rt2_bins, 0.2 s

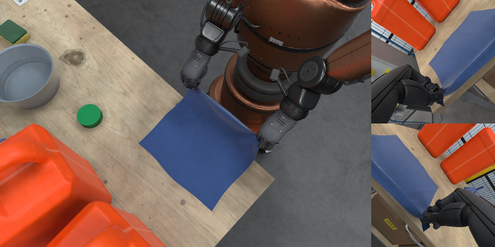R 503 -1 983, 3 0 -100, 100 4 3, 0, tips 12 35 106, 18 42 105, 4 41 107, -11 38 102. L 495 234 984, 3 0 -100, -100 -5 -3, 0, tips 11 -35 105, 18 -40 105, 3 -41 106, -11 -39 103. Camera 795 274 1660, -26 -29 -92, -71 70 -2

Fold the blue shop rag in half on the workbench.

0 148 129 136 128 128 130 255 128 128 128 128 128 128 128 128 128 128 128 128 147 129 137 128 128 128 255 128 128 128 128 128 128 128 128 128 128 128 128
